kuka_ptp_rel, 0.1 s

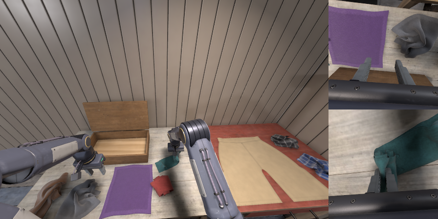R joints -24 64 -26 80 -6 45 22, 545 -139 48, -1 -14 -99, 11 98 -14, 11. L joints -34 13 -51 115 -11 52 -9, 368 310 221, 0 -1 -100, 0 100 -1, 51. Torso joints 563. Base. Camera 62 -6 796, 83 -6 -56, -8 -100 0

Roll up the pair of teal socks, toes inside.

R: PTP_REL {A1 -2.07, A2 1.22, A3 -1.01, A4 -0.82, A5 -1.62, A6 1.60, A7 0.43}
R: GRIP(6.1)
